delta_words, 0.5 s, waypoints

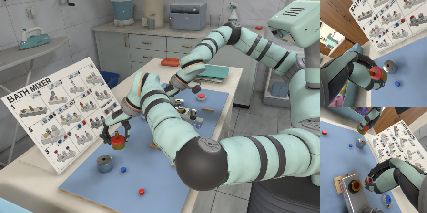R 5 453 730, 1 100 0, -100 1 -8, 13, tips 13 26 104, 20 52 105, 6 52 105. L -141 445 581, 0 100 0, 100 0 8, 34, tips 13 -16 105, 19 -62 105, 5 -63 105. Base. Camera 587, -1 50 87, 100 3 0

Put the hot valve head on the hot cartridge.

R left 1 down 33 near 5 tipaway 0 close 13t501511497i499495498m500494498 L up 1 close 15t501483497i499508498m500509497 B500500500
